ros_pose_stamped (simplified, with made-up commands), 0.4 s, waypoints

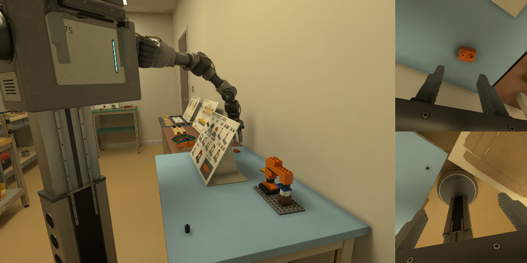R 363 -132 487, 0 0 -100, 0 -100 0, 110. L 258 798 87, 10 17 -98, -87 50 0, 52. Camera 739 -378 439, -53 81 -23, 84 54 -3
right_pose: {position: {x: 0.3630, y: -0.1322, z: 0.4867}, orientation: {x: -1.000, y: 0.000, z: 0.000, w: 0.000}}
right_gripper: {position: 0.1100}
left_pose: {position: {x: 0.2579, y: 0.7979, z: 0.0865}, orientation: {x: -0.497, y: 0.862, z: 0.049, w: 0.088}}
left_gripper: {position: 0.0516}

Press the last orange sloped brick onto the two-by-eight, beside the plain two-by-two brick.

right_pose: {position: {x: 0.3633, y: -0.1325, z: 0.4865}, orientation: {x: -1.000, y: 0.000, z: 0.000, w: 0.000}}
left_pose: {position: {x: 0.2527, y: 0.8041, z: 0.0830}, orientation: {x: -0.496, y: 0.862, z: 0.053, w: 0.091}}
